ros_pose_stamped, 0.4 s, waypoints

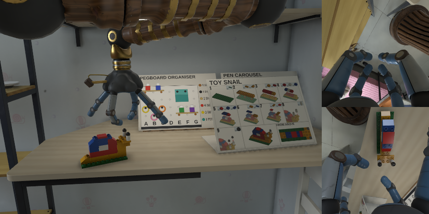R 510 -233 146, 0 0 -100, 97 -22 0, 50, tips 0 -35 164, 146 0 158, 0 35 164, -146 0 157. L 386 428 295, 0 0 -100, 0 -100 0, 30, tips 0 25 178, 25 0 178, 0 -25 178, -25 0 178. Camera -227 -487 374, 96 17 -23, 17 -99 -2
right_pose: {position: {x: 0.5099, y: -0.2329, z: 0.1462}, orientation: {x: 0.782, y: 0.623, z: 0.002, w: 0.001}}
right_gripper: {position: 0.0498}
right_thumb: {thumb_x: 0.0000, thumb_y: -0.0347, thumb_z: 0.1640}
right_index: {index_x: 0.1456, index_y: 0.0000, index_z: 0.1576}
right_middle: {middle_x: -0.0001, middle_y: 0.0347, middle_z: 0.1643}
right_ring: {ring_x: -0.1464, ring_y: -0.0002, ring_z: 0.1572}
left_pose: {position: {x: 0.3864, y: 0.4277, z: 0.2947}, orientation: {x: -1.000, y: 0.002, z: 0.000, w: 0.001}}
left_gripper: {position: 0.0296}
left_thumb: {thumb_x: 0.0000, thumb_y: 0.0245, thumb_z: 0.1785}
left_index: {index_x: 0.0247, index_y: 0.0000, index_z: 0.1783}
left_middle: {middle_x: 0.0000, middle_y: -0.0247, middle_z: 0.1783}
left_ring: {ring_x: -0.0247, ring_y: 0.0000, ring_z: 0.1784}

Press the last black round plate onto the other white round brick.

right_pose: {position: {x: 0.4905, y: -0.2323, z: 0.1818}, orientation: {x: 0.779, y: 0.627, z: 0.001, w: -0.001}}
right_gripper: {position: 0.0503}
right_thumb: {thumb_x: 0.0000, thumb_y: -0.0349, thumb_z: 0.1638}
right_index: {index_x: 0.1449, index_y: 0.0000, index_z: 0.1580}
right_middle: {middle_x: -0.0001, middle_y: 0.0345, middle_z: 0.1637}
right_ring: {ring_x: -0.1461, ring_y: -0.0002, ring_z: 0.1574}
left_pose: {position: {x: 0.3859, y: 0.4276, z: 0.2950}, orientation: {x: -1.000, y: 0.002, z: -0.001, w: 0.001}}
left_gripper: {position: 0.0299}
left_index: {index_x: 0.0251, index_y: 0.0000, index_z: 0.1785}
left_middle: {middle_x: 0.0000, middle_y: -0.0251, middle_z: 0.1785}
left_ring: {ring_x: -0.0251, ring_y: 0.0000, ring_z: 0.1785}
